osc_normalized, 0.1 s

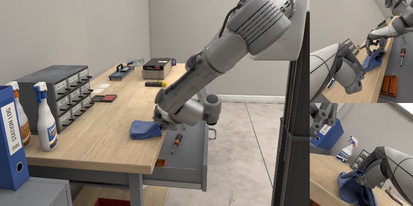R 488 151 229, 74 11 -67, 66 10 75, 5, tips 17 40 134, 26 61 136, 7 60 135, -11 44 67. L 441 299 257, 28 -38 -88, -52 72 -47, 0, tips 23 -48 87, 19 -52 135, 7 -47 80, -11 -43 71. Camera 282 1288 688, 18 -93 -32, -98 -18 -3

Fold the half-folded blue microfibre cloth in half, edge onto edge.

[-0.023, -0.008, -0.041, -0.002, -0.014, 0.000, 0.93, 0.000, 0.000, 0.000, 0.000, 0.000, 0.000, 0.000, 0.000, 0.000, 0.000, 0.000, 0.000, 0.000, 0.000, 0.000, 0.000, 0.000, 0.000, 1.00, 0.000, 0.000, 0.000, 0.000, 0.000, 0.000, 0.000, 0.000, 0.000, 0.000, 0.000, 0.000]
